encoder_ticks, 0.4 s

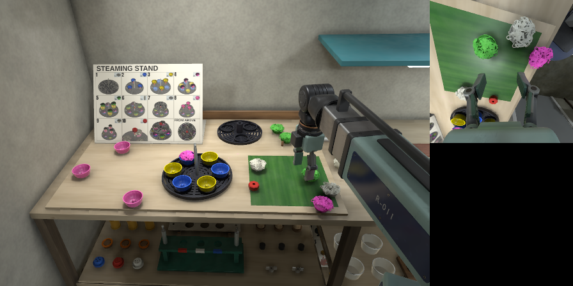R joints 60 90 46 57 0 -89 -96, 336 -487 891, 1 0 -100, -59 81 -1, 62. Torso joints 630. Base. Camera 272 268 1456, 35 -76 -55, -91 -40 -3
2728,3071,46,57,2053,1031,955,62,630,0,0,2048

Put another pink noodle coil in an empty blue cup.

2768,3046,6,17,2047,1055,930,62,630,0,0,2048
